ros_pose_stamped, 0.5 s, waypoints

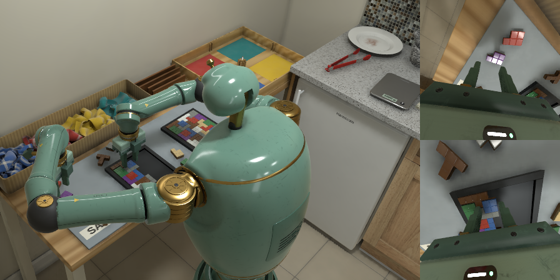R 489 76 45, 0 0 -100, 0 -100 0, 38. L 509 339 86, 0 0 -100, 40 -92 0, 42. Base. Camera -439 812 1215, 46 -59 -67, -73 -67 9
right_pose: {position: {x: 0.4887, y: 0.0760, z: 0.0452}, orientation: {x: -1.000, y: 0.001, z: 0.000, w: 0.001}}
right_gripper: {position: 0.0384}
left_pose: {position: {x: 0.5093, y: 0.3389, z: 0.0862}, orientation: {x: -0.979, y: -0.205, z: 0.001, w: 0.002}}
left_gripper: {position: 0.0419}
base: {forward: 0.0000, left: 0.0000, turn_left: 0.000}

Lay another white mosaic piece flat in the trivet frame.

right_pose: {position: {x: 0.4885, y: 0.0762, z: 0.0546}, orientation: {x: -1.000, y: 0.001, z: 0.001, w: 0.000}}
left_pose: {position: {x: 0.5091, y: 0.3387, z: 0.0864}, orientation: {x: -0.979, y: -0.205, z: 0.001, w: 0.002}}
base: {forward: 0.0002, left: 0.0001, turn_left: 0.000}
